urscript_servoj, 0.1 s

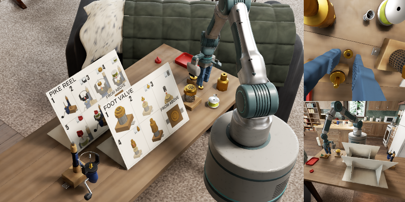R joints 34 52 99 10 33 -45, 496 -284 46, -1 12 -99, -5 99 12, 32. Torso joints 263. Base. Camera -522 1134 1410, 52 -55 -66, -70 -71 3
servoj([0.5907, 0.9158, 1.7275, 0.1724, 0.5748, -0.7938])
rq_move(164)
set_torso([0.263])
set_base([0.000, 0.000, 0.0000])

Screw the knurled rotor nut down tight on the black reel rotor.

servoj([0.5898, 0.9163, 1.7281, 0.1718, 0.5709, -0.7934])
set_base([0.000, 0.000, 0.0001])
